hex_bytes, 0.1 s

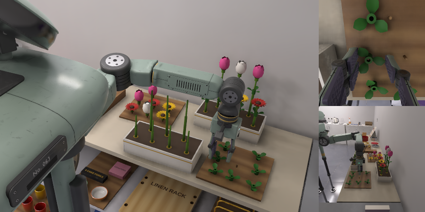R 237 760 871, 0 100 0, 89 0 -45, 44. Base. Camera 799, 2 55 83, 100 -4 0

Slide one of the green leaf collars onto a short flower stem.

8008007D9800800800ACB800800800
